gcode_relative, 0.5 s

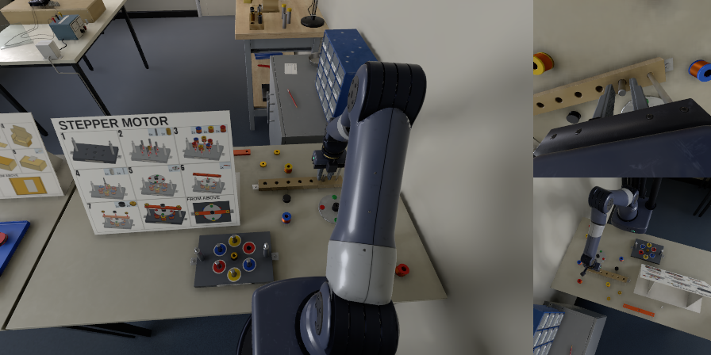R 543 -98 47, -1 0 -100, 0 -100 0, 28. Base. Head -3 53. Camera 16 148 758, 60 -4 -80, -6 -100 0

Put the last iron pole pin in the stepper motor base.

G91 G1 X-0.1 Y-0.8 Z0.0 A0.0 B0.1 C0.5 S7.6
